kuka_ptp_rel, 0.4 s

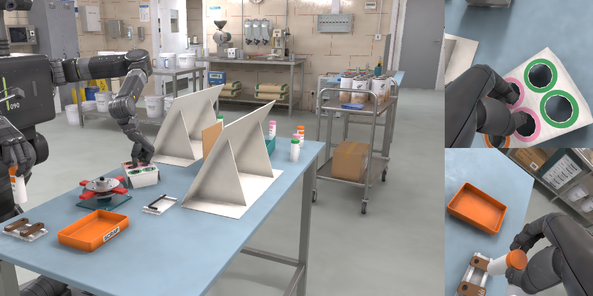R joints 50 78 -38 134 -120 85 -120, 387 -328 1042, -1 0 -100, 98 -18 -1, 23, tips 15 27 124, 23 64 126, 6 66 125, -10 43 56, -22 42 51. L joints 98 26 -115 101 78 -78 126, 446 103 902, -23 -24 -94, -63 -71 33, 0, tips 15 -41 124, 17 -53 124, 6 -44 64, -10 -42 57, -21 -40 52. Torso joints 328. Base. Camera 1208 -985 1380, -36 88 -30, 93 37 -1

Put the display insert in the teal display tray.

R: GRIP(8.1)
L: PTP_REL {A1 4.14, A2 1.27, A3 3.27, A4 1.65, A5 4.23, A6 -4.13, A7 -1.79}
L: SET_thumb({thumb_x -0.1, thumb_y 4.7, thumb_z 1.4})
L: SET_index({index_x 0.4, index_y -3.0, index_z 1.6})
L: SET_middle({middle_x 0.0, middle_y -1.0, middle_z 0.4})
L: SET_ring({ring_x -1.0, ring_y -0.4, ring_z 0.1})
